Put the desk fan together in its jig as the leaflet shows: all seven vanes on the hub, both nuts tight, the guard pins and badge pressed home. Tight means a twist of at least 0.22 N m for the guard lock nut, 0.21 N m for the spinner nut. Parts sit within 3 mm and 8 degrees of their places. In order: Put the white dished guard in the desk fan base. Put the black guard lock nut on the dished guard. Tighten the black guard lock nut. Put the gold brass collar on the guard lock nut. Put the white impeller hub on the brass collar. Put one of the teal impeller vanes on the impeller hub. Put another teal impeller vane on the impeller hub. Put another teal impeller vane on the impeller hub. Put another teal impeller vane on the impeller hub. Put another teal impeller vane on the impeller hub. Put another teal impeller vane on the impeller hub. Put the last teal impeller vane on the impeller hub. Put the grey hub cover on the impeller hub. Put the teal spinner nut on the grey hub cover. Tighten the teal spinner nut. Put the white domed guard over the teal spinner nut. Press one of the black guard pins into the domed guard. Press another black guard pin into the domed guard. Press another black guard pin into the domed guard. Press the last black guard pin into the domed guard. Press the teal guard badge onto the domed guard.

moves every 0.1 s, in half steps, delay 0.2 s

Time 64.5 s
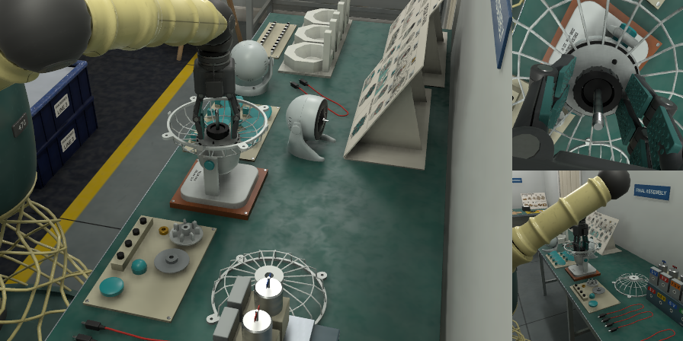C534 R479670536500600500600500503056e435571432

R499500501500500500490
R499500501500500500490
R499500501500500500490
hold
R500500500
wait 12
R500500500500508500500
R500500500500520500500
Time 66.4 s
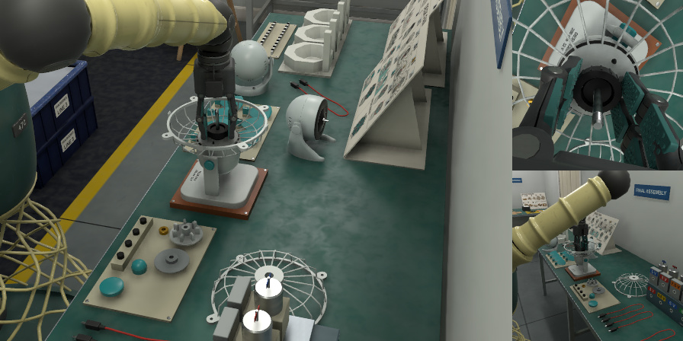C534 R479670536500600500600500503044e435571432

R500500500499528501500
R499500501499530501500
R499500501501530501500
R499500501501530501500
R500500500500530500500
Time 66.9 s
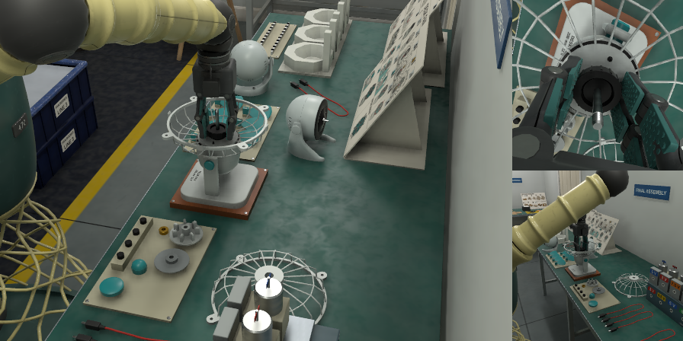C534 R479670536500600500598500481044e434568434

R500500500500530500500
R500500500501530501500
R499500501500530500500
R499500501500530500500
R499500501501530501500
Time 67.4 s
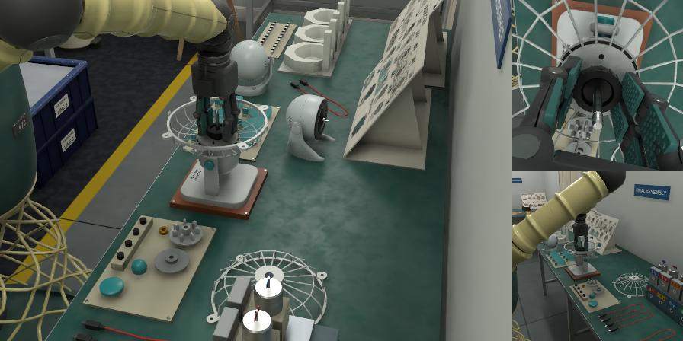C534 R479670536500600500590500457044e433565435

R500500500501530501500
R500500500501530501500
R500500500500530500500
R500500500501530501500
R500500500501530501500
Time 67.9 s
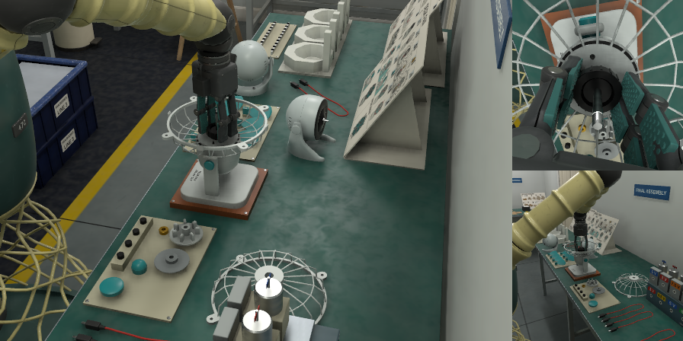C534 R479670536501600500572500431044e431560439

R500500500500530500500
R500500500500524500500
hold
hold
R500498500500506500500
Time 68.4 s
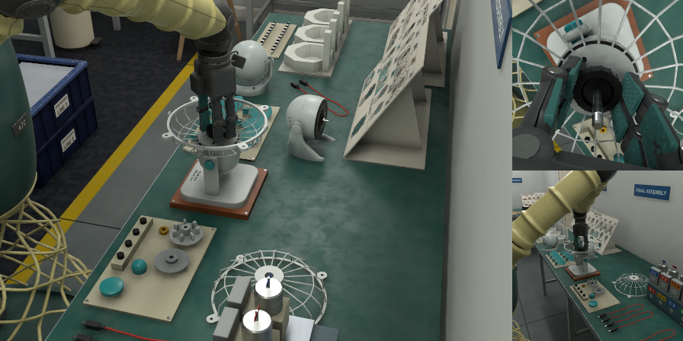C534 R479670536500600500552500415044e429557441

R500500500500534500500
R500500500501562501500
R499500501501572501500
R499500501500574500500
R499500501500576500500
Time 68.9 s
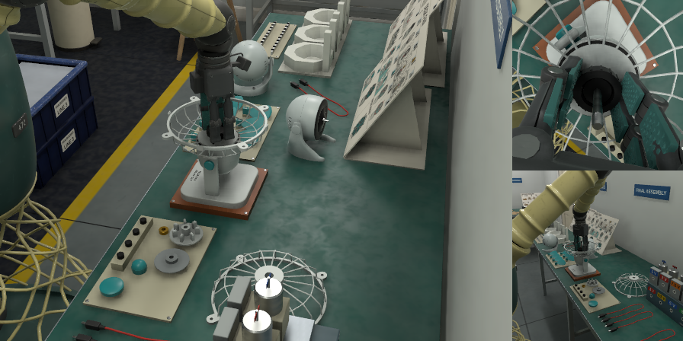C534 R479670536500600500530500405044e428554444

R499500501500576500500
R499498501500576500500
R499498501500576500500
R499498501500574500500
R499498501500574500500
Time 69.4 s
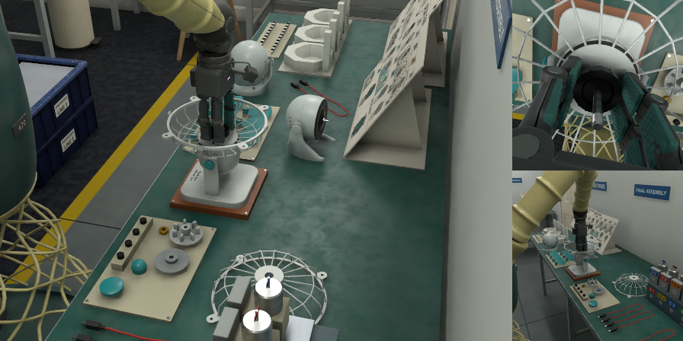C534 R479670536500600500459500409044e422544455

R499498501500576500500
R499498501500576500500
R500498503500574500500
R500498503500574500500
R499498501500576500500
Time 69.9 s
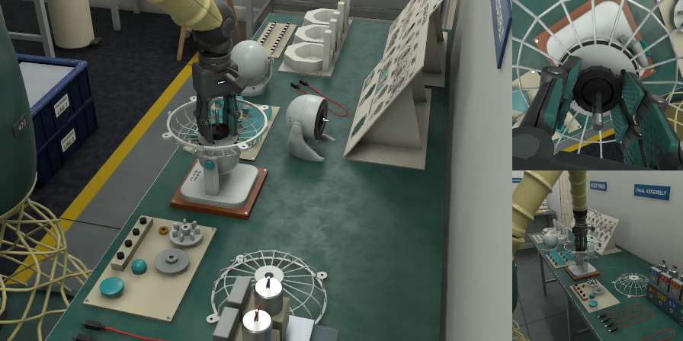C534 R479670536500600500409500459044e415535469

R499498501500576500500
R499498501500574500500
R499498501499570501500
R500498503499544501500
hold
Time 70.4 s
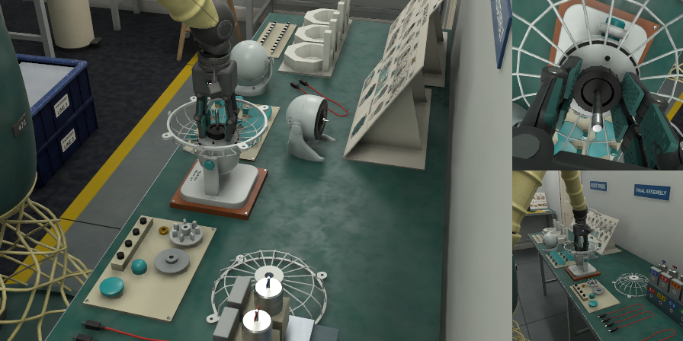C534 R479670536500600501405500530044e408529485

R500498500
hold
R499500501500500500523
hold
hold
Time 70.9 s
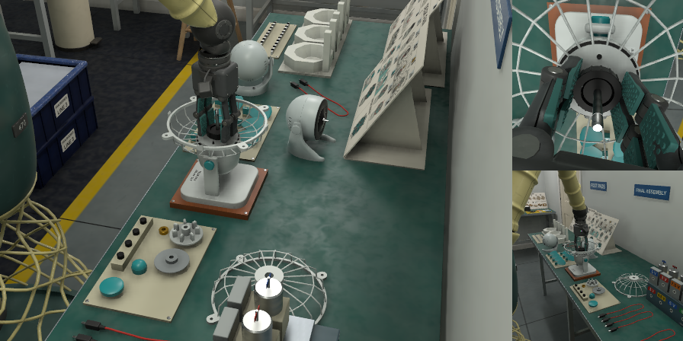C534 R479670536500600500412500548043e407528490

R500500500
hold
hold
hold
hold
hold
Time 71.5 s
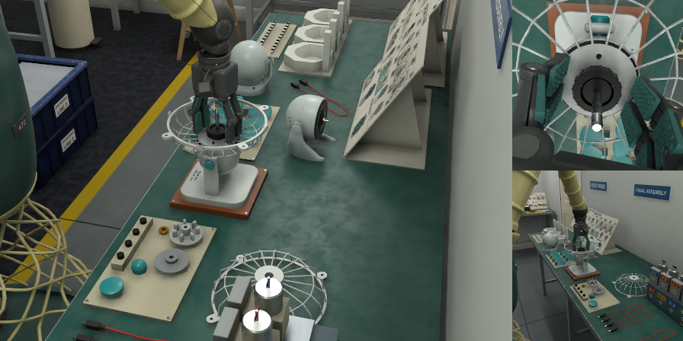C534 R479670536500600500412500548067e407528490

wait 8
R500500500500486500500
R500500500500462500500
R501500499500446500500
R500498500500440500500
R500500500500438500500
R501500501500440500500
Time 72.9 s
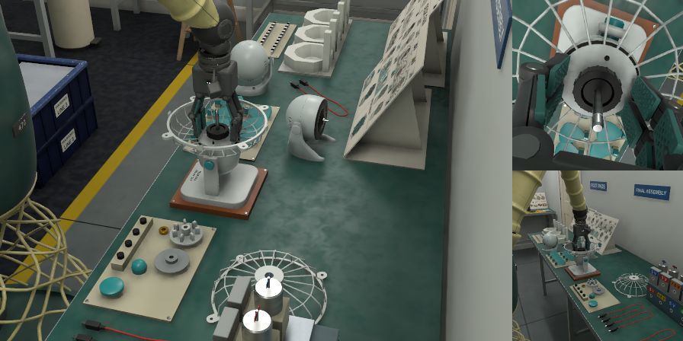C534 R479670536500600500402500520067e409530483

R501500501500440500500
R499500501500440500500
R497500500500440500500
R499500499500440500500
R500500500500442500500
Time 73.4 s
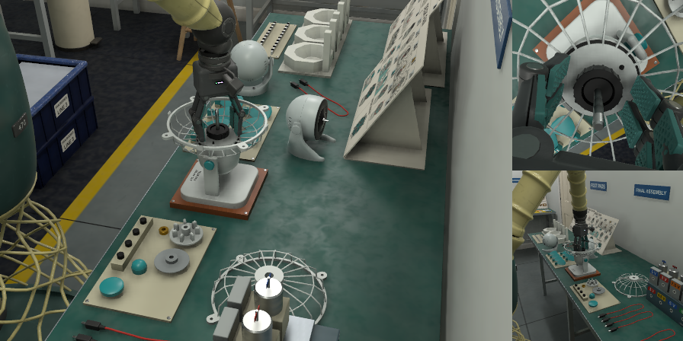C534 R479670536500600500408500462067e415535470

R500500503500442500500
R500500503500440500500
R500500500500440500500
R500500500500440500500
R500500500500440500500
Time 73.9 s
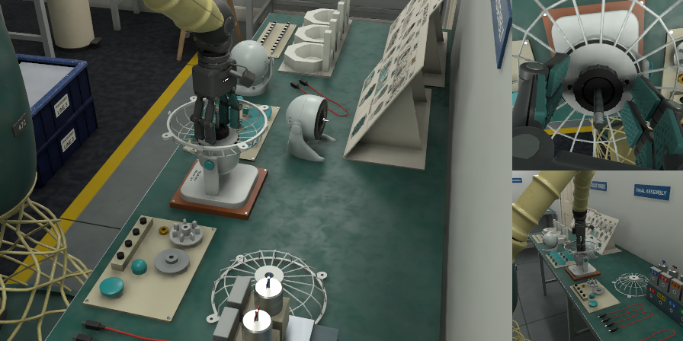C534 R479670537500600500444500417067e421542458

R500500500500440500500
R500500500501440501500
R500500500501442501500
R500500500500442500500
R500500500500440500500
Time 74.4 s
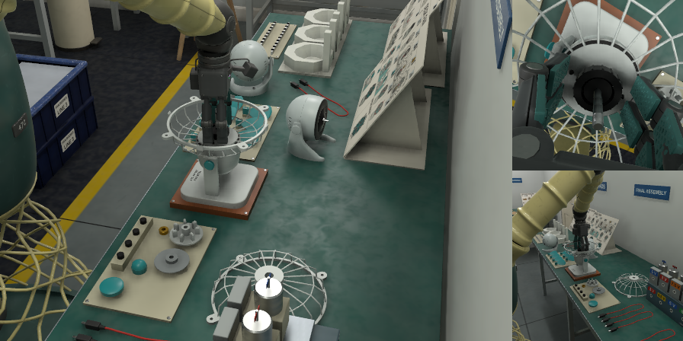C534 R479670536500600500504500400067e428553445

R499500501500440500500
R500500500500440500500
R499500501500440500500
R500500503500440500500
R500500500500440500500
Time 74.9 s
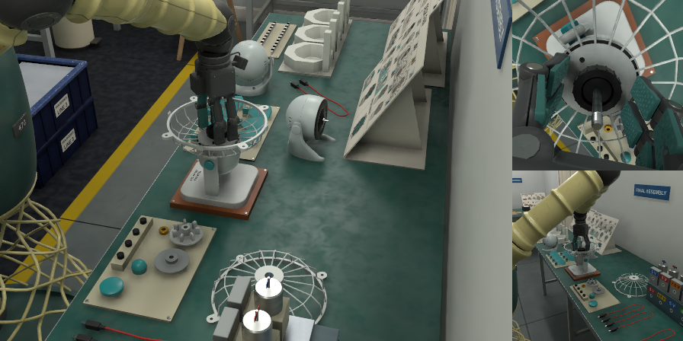C534 R479670536500600500558500419067e432562438

R500502500500440500500
R500500500500454500500
hold
R500500500500496500500
hold
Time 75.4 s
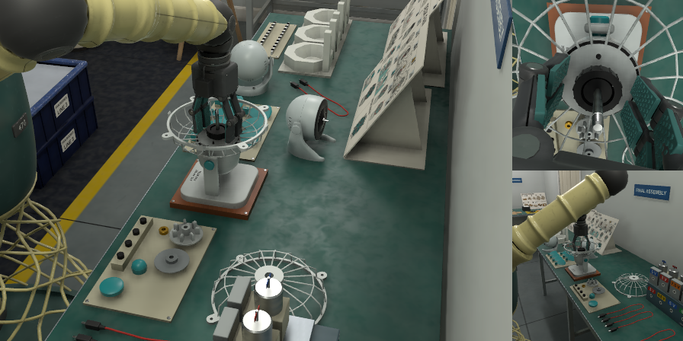C534 R479670536500600500587500451067e434568434

hold
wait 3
R500500500500500500460
R500500500500500500460
R499500501500500500460
R500500503500500500460
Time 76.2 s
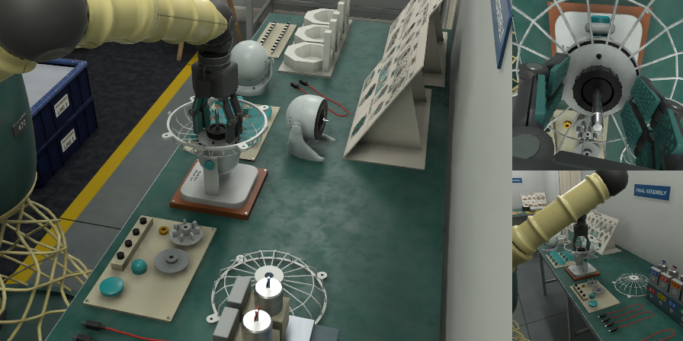C534 R479670536500600500588500452062e434568434

R501500501500500500490
R501500501500500500490
R500500500500500500490
hold
hold
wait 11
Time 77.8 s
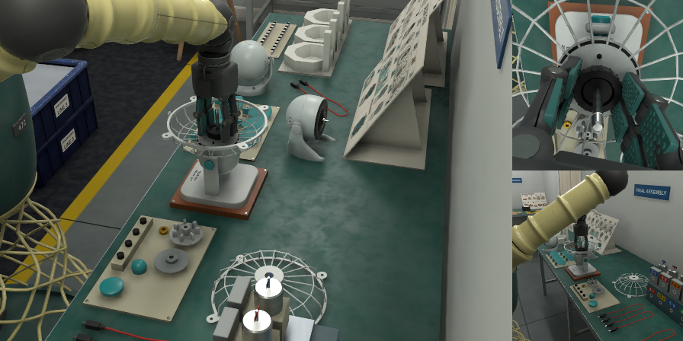C534 R479670536500600500588500452044e434568434

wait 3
R500500500500518500500
R500500500500550500500
R500500500500572500500
R500500503500578500500
R500500503500578500500
R500500503500578500500
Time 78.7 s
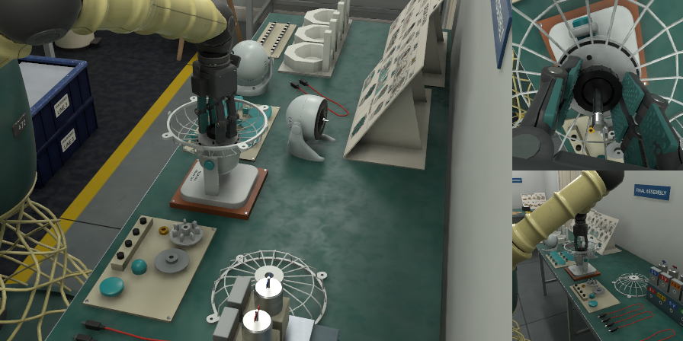C534 R479670536500600500562500422044e433564436

R499500501500494500500
hold
hold
hold
hold
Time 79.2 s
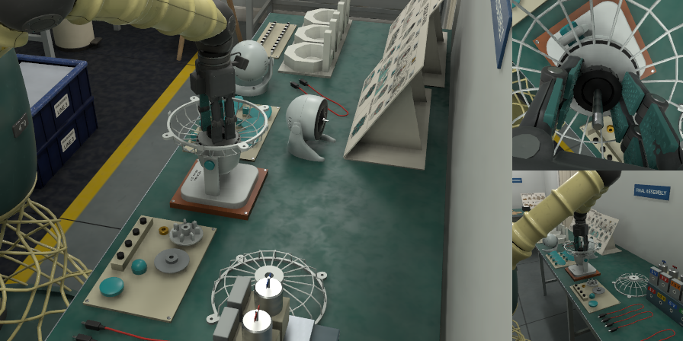C534 R479670536500600500546500411044e431560439

R500500500500500500523
hold
hold
hold
hold
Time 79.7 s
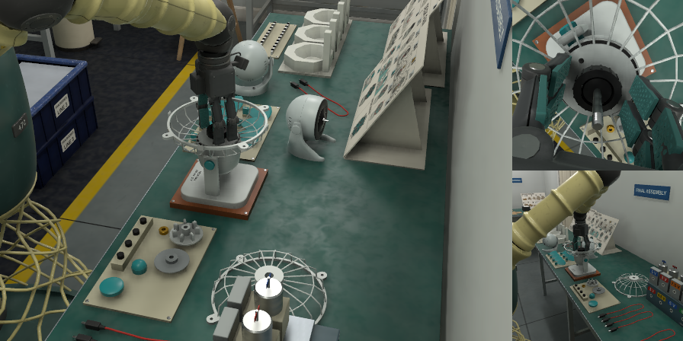C534 R479670536500600500546500411066e431560439

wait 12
R500500500500490500500
R500500500500466500500
R500500500500448500500
R499500499500442500500
R499500501500440500500
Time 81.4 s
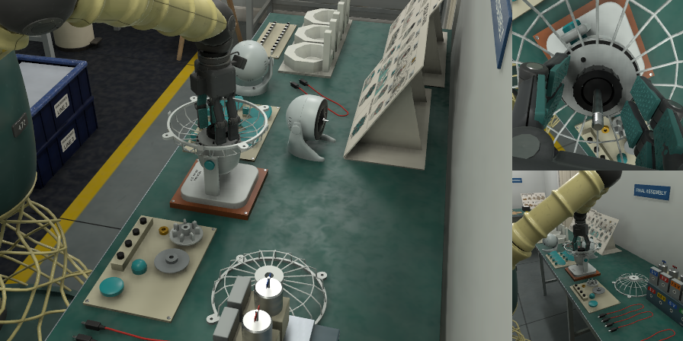C534 R479670536500600500561500420067e432564436

R499500501500438500500
R500500500500440500500
R501500499500440500500
R500500503500440500500
R499500501500450500500
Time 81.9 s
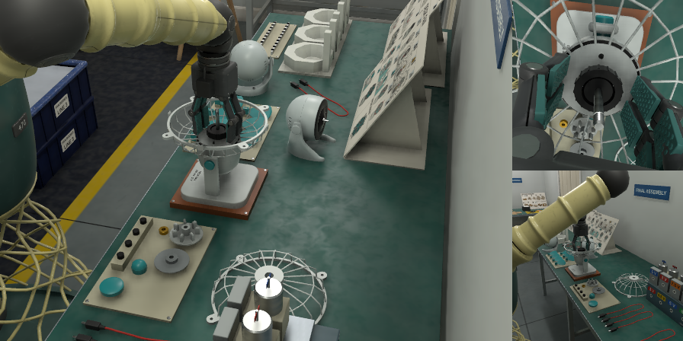C534 R479670536500600500594500467067e436572431

R499500501500474500500
hold
R500500500
hold
hold
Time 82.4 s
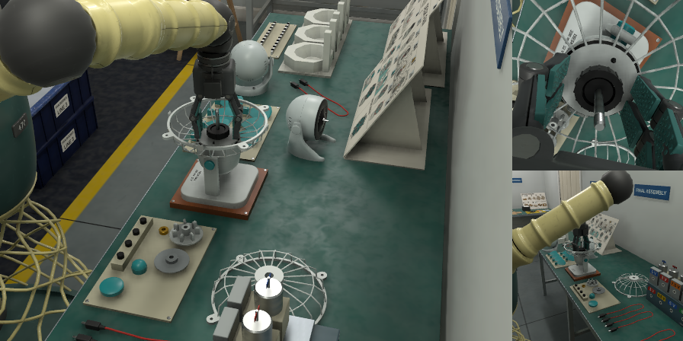C534 R479670536500600500600500496067e437575430

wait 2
R500498500500500500460
R500498500500500500460
R500500500500500500460
R500500500500500500460
R499502501500500500490
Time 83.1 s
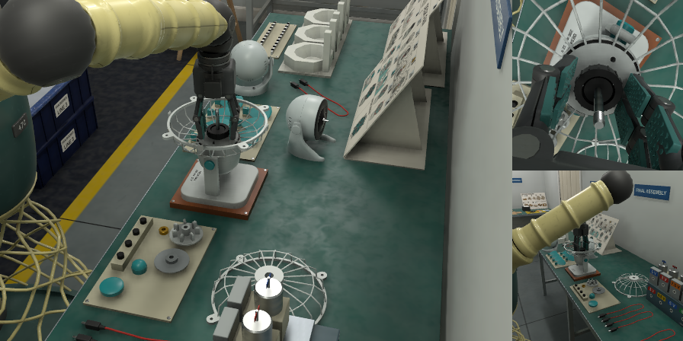C534 R479670536500600501600500495044e437574430

R500500500500500500490
R500500500500500500490
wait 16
R500500500500502500500
R499500501500512500500
R499500501500520500500
R500500500500520500500
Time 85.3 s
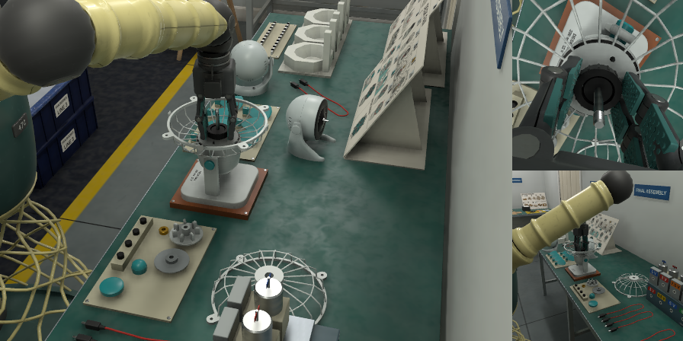C534 R479670536501600501600499493044e436574430

R500500500500520500500
R500500500500522500500
R500500500500522500500
R499500501500522500500
R499500501500520500500
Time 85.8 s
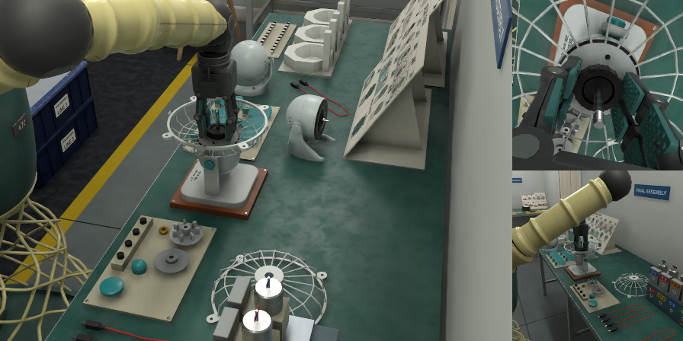C534 R479670536501600500596499473044e435571431

R499500501500520500500
R500500500500522500500
R500500500500522500500
R500500500500520500500
R500500500500520500500
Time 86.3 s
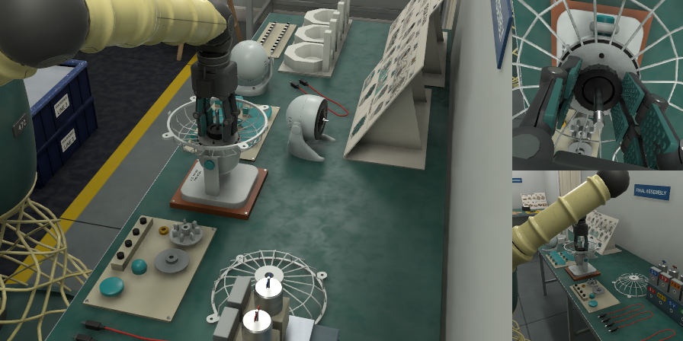C534 R479670536501600500590499456044e435569432

R500500500500522500500
R500500500500522500500
R500500500500520500500
R500500500500520500500
R500500500500522500500
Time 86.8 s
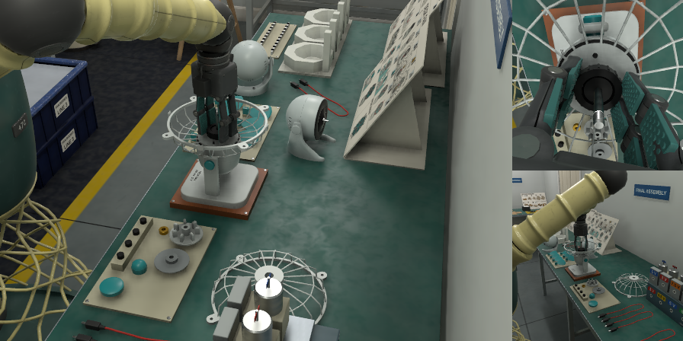C534 R479670536501600500578499437044e433566435

R500500500500522500500
R500500500500522500500
R500500500500520500500
R499500501500520500500
R499500501500522500500
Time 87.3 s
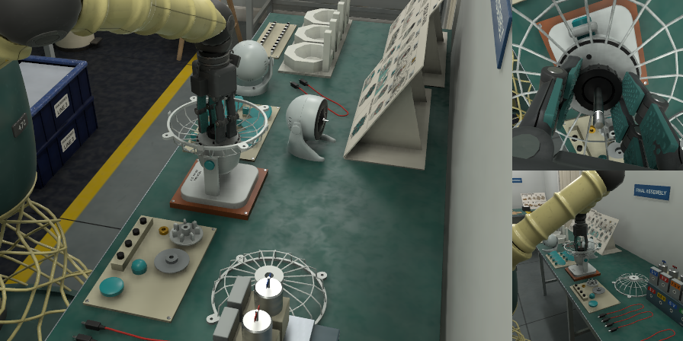C534 R479670536501600500565500424044e432564436

R499500501500518500500
hold
hold
R500500500500502500500
R500500500500528500500
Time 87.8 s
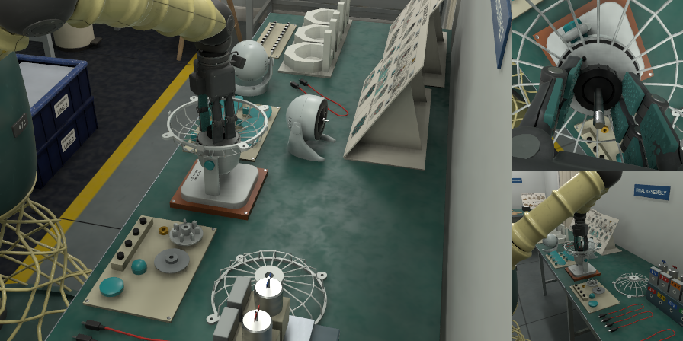C534 R479670536501600500552499415044e432561438

R500500503501560501500
R500500503500576500500
R500500503500578500500
R500500503500578500500
R499500501500578500500
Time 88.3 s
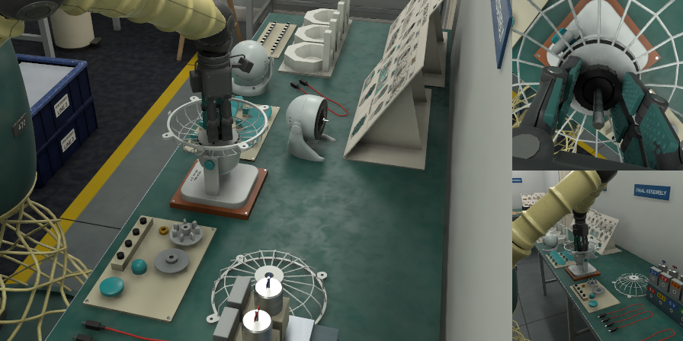C534 R479670536500600500510500400044e428554444

R500500500500578500500
R500500500500580500500
R500500500500580500500
R499500501499580501500
R499500501499580501500
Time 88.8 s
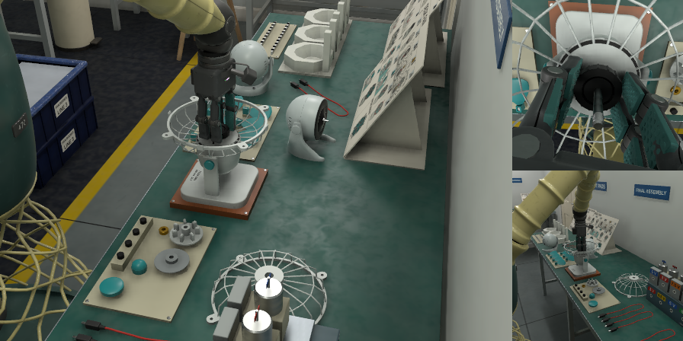C534 R479670536500600500446500416044e424546452

R501500501499578501500
R501500501499578501500
R501500501499578501500
R499500501499578501500
R499500501499578501500
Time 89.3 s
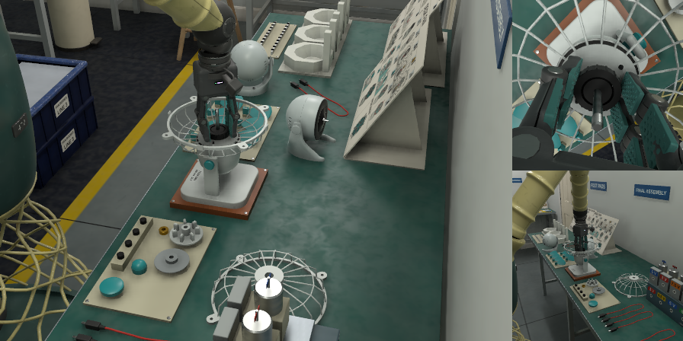C534 R479670536500600500401500485043e416535469

R499500501499578501500
R500500500499576501500
R500500500499550501500
R500500500499520501500
hold
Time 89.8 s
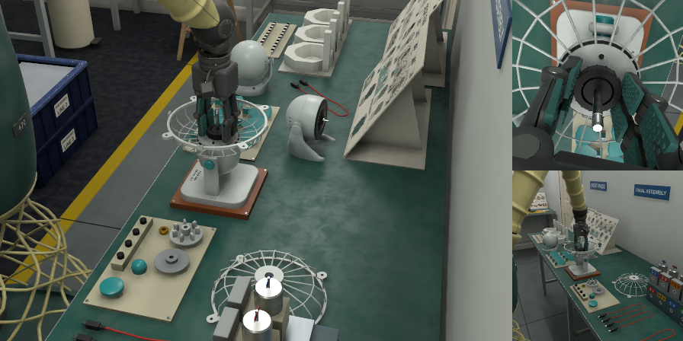C534 R479670536500600500413500550043e410530482

hold
R500500500500500500523
hold
hold
hold
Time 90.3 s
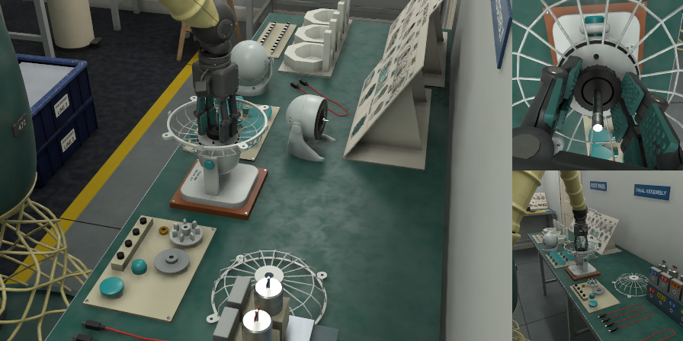C534 R479670536500600500418500557055e409529485

hold
hold
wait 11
R499500501500490500500
R499500501500466500500
R500500500500448500500
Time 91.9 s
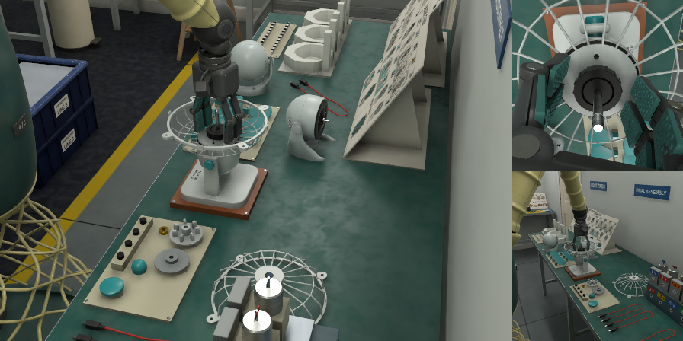C534 R479670537500600500416500555066e409530484

R501500499500440500500
R500498500500440500500
R499500501500440500500
R500500500500440500500
R500500500500440500500
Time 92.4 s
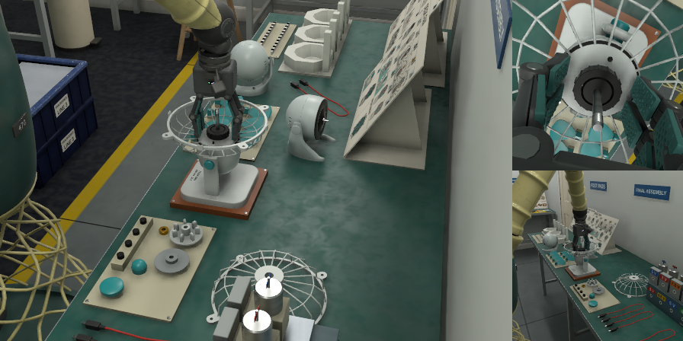C534 R479670536500600500400500503066e415534471

R500500500500440500500
R499500499500440500500
R499500501500440500500
R499500501500440500500
R500500500500442500500
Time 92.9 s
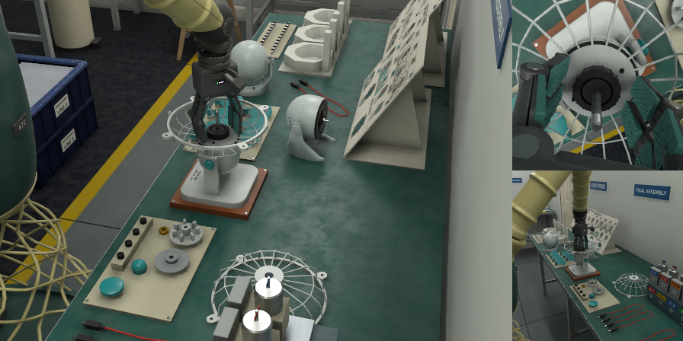C534 R479670536500600500412500452066e419540461

R500500500500442500500
R501500501500440500500
R500500500500440500500
R500500500500440500500
R499500501500440500500
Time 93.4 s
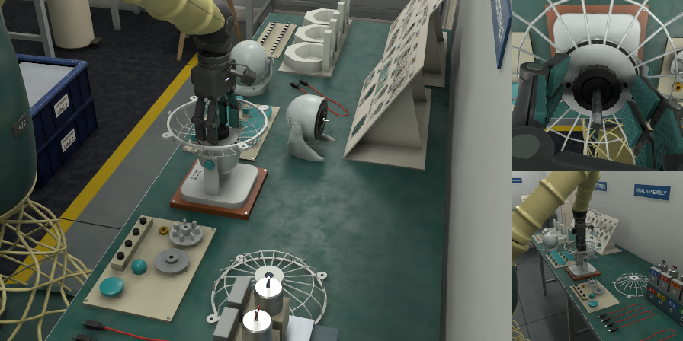C534 R479670536500600500458500409066e426550448

R499500501501442501500
R500500500500442500500
R500500500500440500500
R501500501500440500500
R501500501500440500500
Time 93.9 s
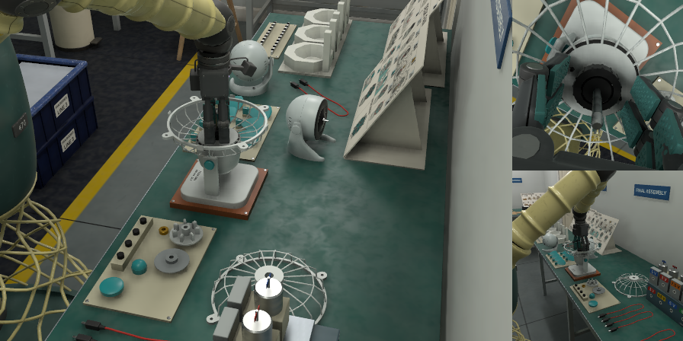C534 R479670536500600500514500401066e430558440

R500502500500440500500
R500500500500440500500
R499500501500440500500
R499500501500440500500
R500500500500440500500
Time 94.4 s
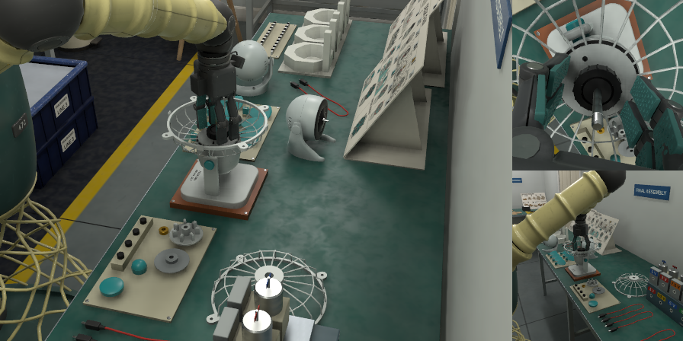C534 R479670536500600500562500422066e433565435

R501500499500440500500
R501500501500440500500
R499502501500440500500
R499500501500440500500
R500500500500442500500
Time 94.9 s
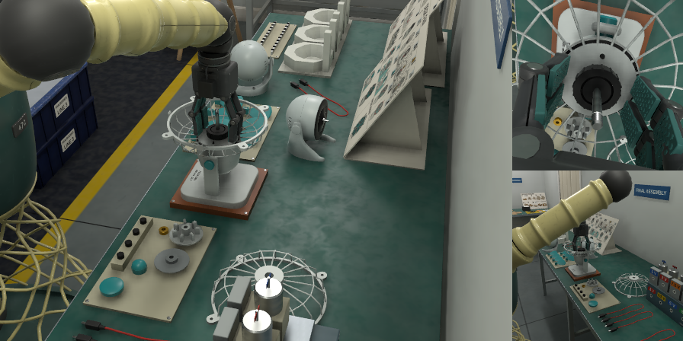C534 R479670536500600501597500474066e437574430

R500498500500442500500
R499500501500440500500
R499500501500440500500
R500500500500440500500
R500502500500440500500
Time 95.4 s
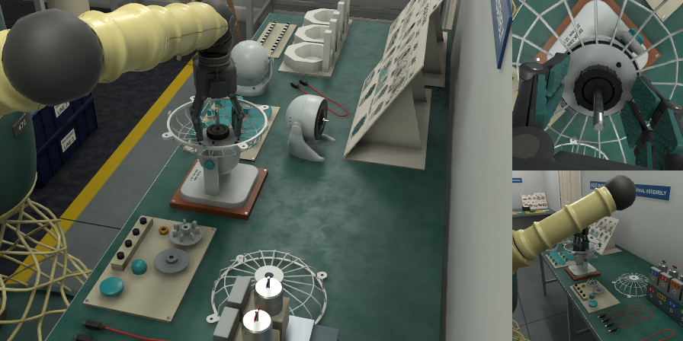C534 R479670536500600501595500531066e439581427

R500500500500440500500
R500500500500440500500
R500500500500440500500
R499500501499440499500
R499500501500440500500
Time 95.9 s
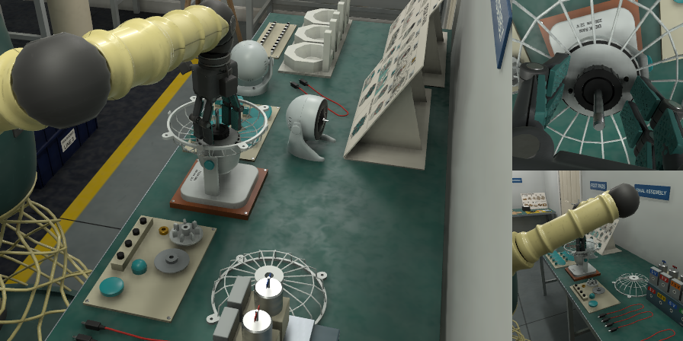C534 R479670536500600501566499575066e441586425

R499500501500440500500
R500500500500440500500
R501500501500450500500
R501500501500474500500
hold
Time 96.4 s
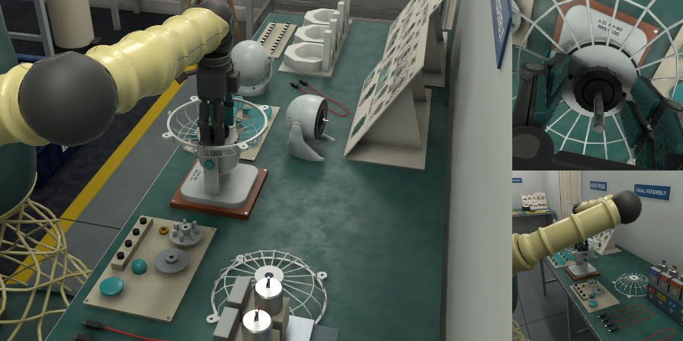C534 R479670536500600501512499599066e442593423

hold
hold
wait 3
R500500500500500500460
R500500500500500500460
R500500500499500499460
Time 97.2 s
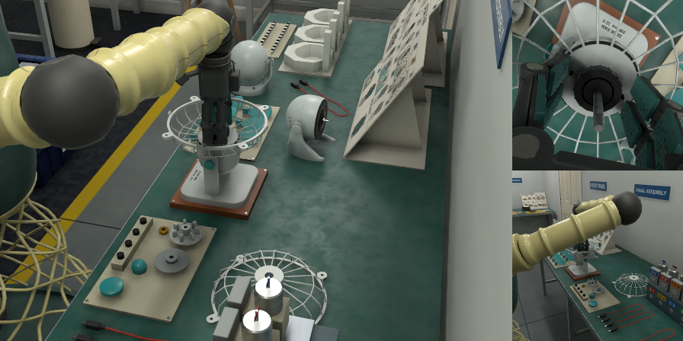C534 R479670536500600501509499600062e443593423

R499502501499500499460
R500500500500500500490
R500500500500500500490
R500500500500500500490
hold
hold
